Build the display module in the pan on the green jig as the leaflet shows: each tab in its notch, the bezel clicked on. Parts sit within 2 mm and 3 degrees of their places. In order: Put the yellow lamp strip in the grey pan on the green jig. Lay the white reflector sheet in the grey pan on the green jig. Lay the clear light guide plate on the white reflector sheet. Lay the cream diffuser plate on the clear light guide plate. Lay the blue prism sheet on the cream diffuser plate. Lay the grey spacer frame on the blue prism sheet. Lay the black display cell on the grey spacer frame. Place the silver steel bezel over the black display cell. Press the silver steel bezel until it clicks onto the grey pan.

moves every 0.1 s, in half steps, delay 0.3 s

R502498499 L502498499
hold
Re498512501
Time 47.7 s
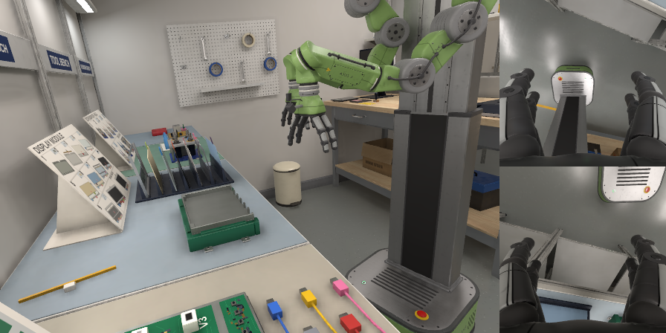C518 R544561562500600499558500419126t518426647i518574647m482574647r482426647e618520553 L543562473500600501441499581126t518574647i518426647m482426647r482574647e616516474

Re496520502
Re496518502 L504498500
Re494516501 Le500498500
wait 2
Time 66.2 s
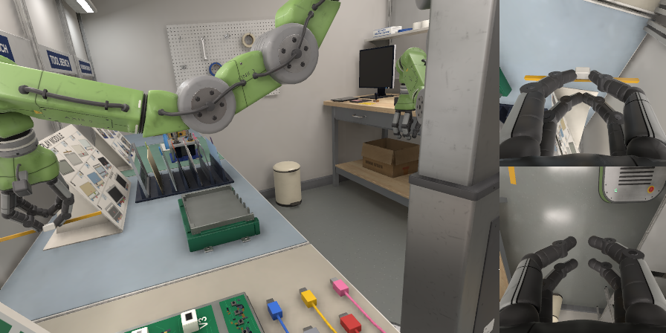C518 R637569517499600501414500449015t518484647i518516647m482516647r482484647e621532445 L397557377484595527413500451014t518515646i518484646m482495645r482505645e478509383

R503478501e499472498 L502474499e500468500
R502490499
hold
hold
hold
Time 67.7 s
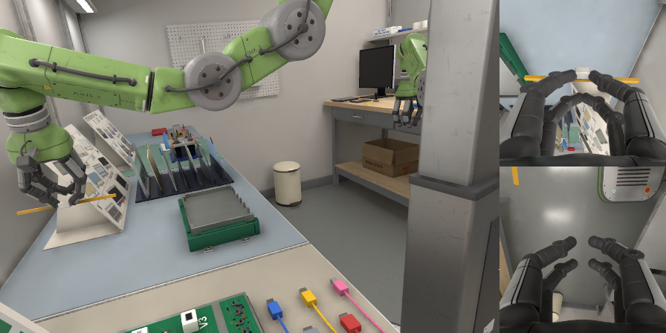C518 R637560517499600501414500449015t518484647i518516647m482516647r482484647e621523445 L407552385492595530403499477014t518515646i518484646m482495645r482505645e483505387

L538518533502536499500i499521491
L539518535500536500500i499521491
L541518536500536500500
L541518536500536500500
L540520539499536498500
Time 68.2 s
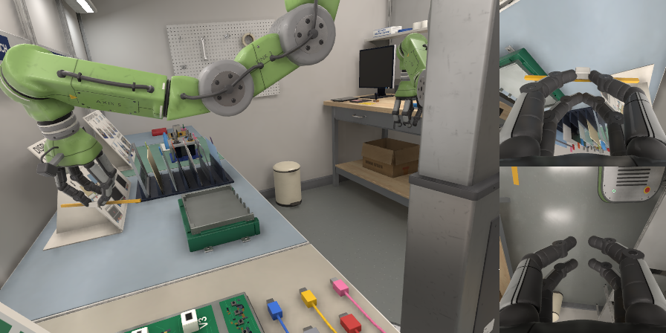C518 R637560517499600501414500449015t518484647i518516647m482516647r482484647e621523445 L417557395503595531401499512014t518515646i518484646m482495645r482505645e488508391

L539520537499536498500
L539520537502536499500
L540520534502536499500
L540518534500536500500
L541518536500536500500
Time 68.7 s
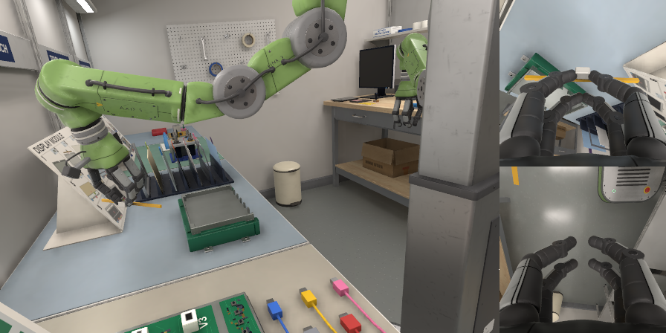C518 R637560517499600501414500449015t518484647i518516647m482516647r482484647e621523445 L428563405513595528410499545014t518515646i518484646m482495645r482505645e494511397

L539518537500536500500
L539518535500536500500
L539516535502536499500
L536516534502534499500
L533518533500530500500
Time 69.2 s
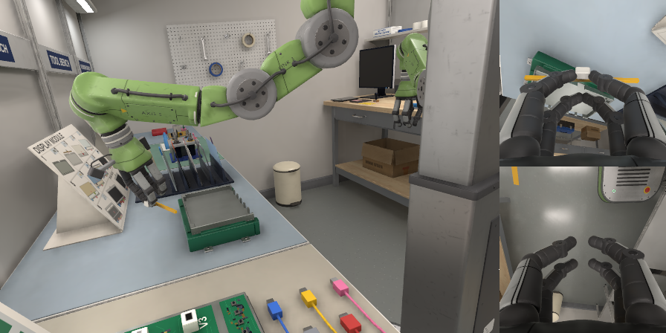C518 R637560517499600501414500449015t518484647i518516647m482516647r482484647e621523445 L439569414522595522431499572014t518515646i518484646m482495645r482505645e500512402

L531520528500528500500
L529518524502526499500
L526516523502522499500
L524514522500520500500
L519510517500518500500
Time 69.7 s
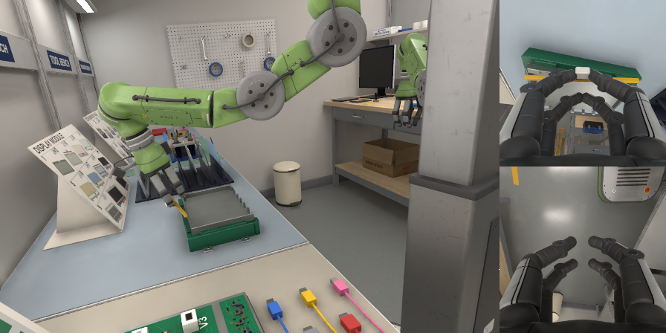C518 R637560517499600501414500449015t518484647i518516647m482516647r482484647e621523445 L447574422528595515454499589014t518515646i518484646m482495645r482505645e505514406

L515508513500514500500
Li499521491
L504500500i499521491
Li499521491
Li499521491
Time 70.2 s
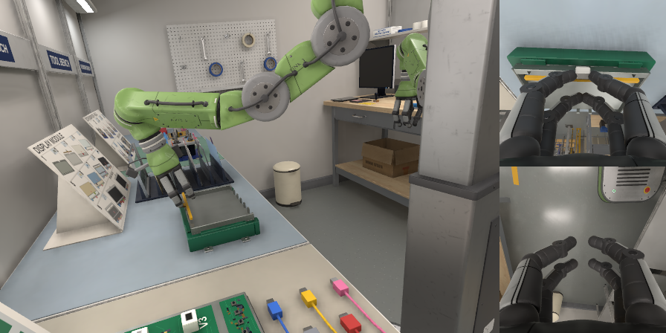C518 R637560517499600500414500449015t518484647i518516647m482516647r482484647e621523445 L451577426530595511467500595014t518515646i518484646m482495645r482505645e508515408

Li499521491
Li499521491
Li499521491
Li499521491
L503500496i499521491
Li499521491
L502498499i498521491
Li498521491
L502500499499500498500i498521491
L501502497501500493500i498521491
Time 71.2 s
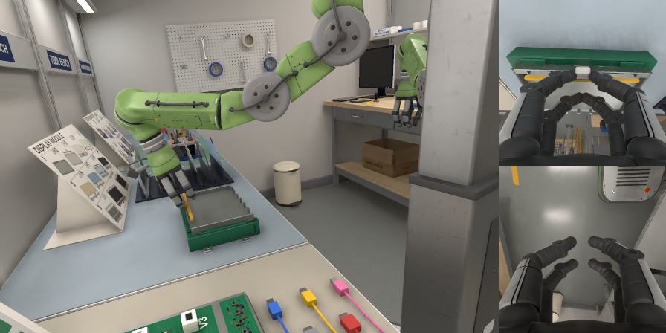C518 R637560517499600501414500449015t518484647i518516647m482516647r482484647e621523445 L451577426530595511467499594014t518515646i518484646m482495645r482505645e508515408

L499504498501500488500i498521491
L497502499499500485500i498521491
L499502498499500485500i498521491
L499504498500500487500i498521491
L501504497500500491500i498521491
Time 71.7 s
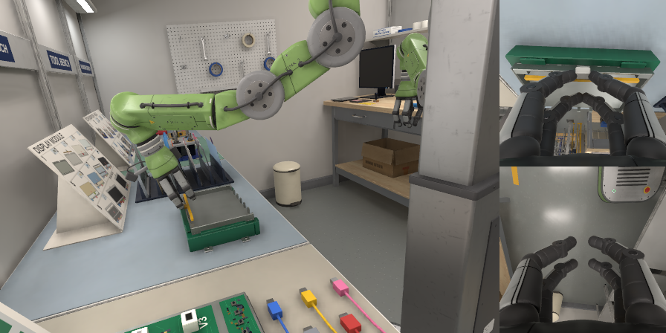C518 R637560517499600501414500449015t518484647i518516647m482516647r482484647e621523445 L451578426538592511467502594014t518515646i518484646m482495645r482505645e503512408

L501500497i498521491
L502500499i498521491
L501500502i498521491
L500498504i498521491
L500498504i498521491
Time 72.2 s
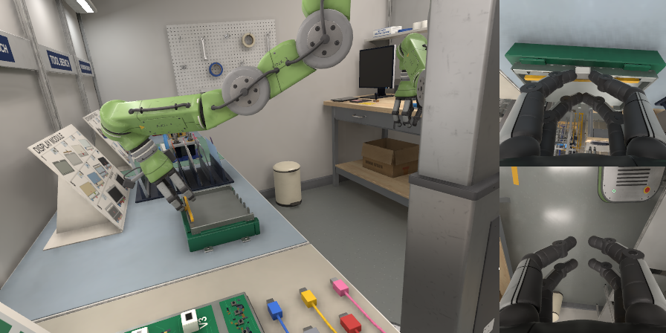C518 R637560517499600501414500449015t518484647i518516647m482516647r482484647e621523445 L451579425544589511468504594014t518515646i518484646m482495645r482505645e498511409

L501500502503500501500i498521491
L502504499508500503500t501486494i498521491
L503506496508500503500t501483492i498526487m500524486r500477486
L505504496505500502500t500480490i498531484m500528483r500472483
L505506496t500486494i498523490m500520489r500480489
